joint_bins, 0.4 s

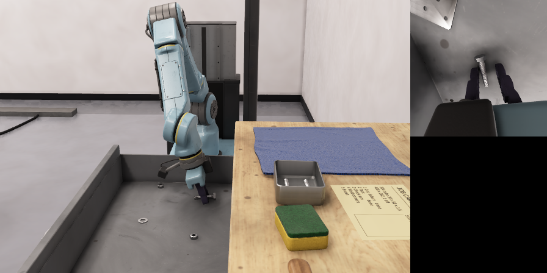R joints 17 34 22 113 -1 41 -110, 520 55 14, -2 31 -95, 100 5 0, 28. Torso joints 356. Camera 1644 143 563, -94 -7 -33, -7 100 -1

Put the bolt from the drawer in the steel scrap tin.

128 128 128 129 128 127 128 0 128
